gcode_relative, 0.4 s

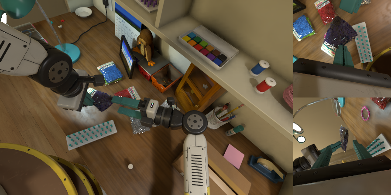R 539 81 917, -46 85 -24, 11 -22 -97, 64. L 467 162 911, 19 10 -98, -75 -63 -21, 2. Camera 409 -117 1393, 42 29 -86, 73 -68 13

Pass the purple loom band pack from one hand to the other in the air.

T1 G91 G1 X-2.7 Y0.9 Z-4.7 A-1.1 B3.1 C-2.9 S64.5
T2 G91 G1 X0.0 Y0.0 Z0.0 A0.0 B0.0 C0.0 S2.1
